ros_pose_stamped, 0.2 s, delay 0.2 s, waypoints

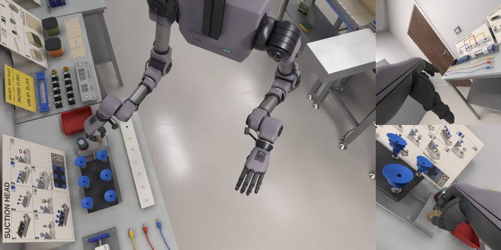R 461 -366 84, 0 1 -100, 74 -67 0, 12, tips 14 31 124, 21 59 126, 5 58 125, -12 42 56, -28 40 52. L 399 300 221, 50 0 -87, -87 0 -50, 96, tips 15 12 123, 26 -105 124, 5 -106 125, -16 -106 122, -40 -102 103. Base. Camera 847 281 1306, -45 -22 -87, -46 89 1
right_pose: {position: {x: 0.4606, y: -0.3658, z: 0.0842}, orientation: {x: -0.914, y: -0.407, z: -0.005, w: 0.005}}
right_gripper: {position: 0.0124}
right_thumb: {thumb_x: 0.0139, thumb_y: 0.0309, thumb_z: 0.1243}
right_index: {index_x: 0.0215, index_y: 0.0587, index_z: 0.1256}
right_middle: {middle_x: 0.0050, middle_y: 0.0578, middle_z: 0.1250}
right_ring: {ring_x: -0.0117, ring_y: 0.0421, ring_z: 0.0561}
right_little: {little_x: -0.0276, little_y: 0.0397, little_z: 0.0515}
left_pose: {position: {x: 0.3986, y: 0.3005, z: 0.2206}, orientation: {x: -0.684, y: 0.682, z: -0.184, w: 0.183}}
left_gripper: {position: 0.0960}
left_thumb: {thumb_x: 0.0150, thumb_y: 0.0120, thumb_z: 0.1231}
left_index: {index_x: 0.0259, index_y: -0.1054, index_z: 0.1244}
left_middle: {middle_x: 0.0050, middle_y: -0.1062, middle_z: 0.1253}
left_ring: {ring_x: -0.0161, ring_y: -0.1064, ring_z: 0.1217}
left_little: {little_x: -0.0397, little_y: -0.1020, little_z: 0.1032}
base: {forward: 0.0000, left: 0.0000, turn_left: 0.000}

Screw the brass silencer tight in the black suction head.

right_pose: {position: {x: 0.4609, y: -0.3656, z: 0.0832}, orientation: {x: -1.000, y: 0.017, z: 0.002, w: 0.002}}
right_gripper: {position: 0.0009}
right_thumb: {thumb_x: 0.0177, thumb_y: 0.0560, thumb_z: 0.1151}
right_index: {index_x: 0.0205, index_y: 0.0449, index_z: 0.1206}
right_middle: {middle_x: 0.0050, middle_y: 0.0477, middle_z: 0.1200}
right_ring: {ring_x: -0.0115, ring_y: 0.0417, ring_z: 0.0566}
right_little: {little_x: -0.0272, little_y: 0.0389, little_z: 0.0521}
left_pose: {position: {x: 0.3988, y: 0.3003, z: 0.2206}, orientation: {x: -0.683, y: 0.682, z: -0.184, w: 0.183}}
base: {forward: -0.0002, left: 0.0006, turn_left: 0.000}
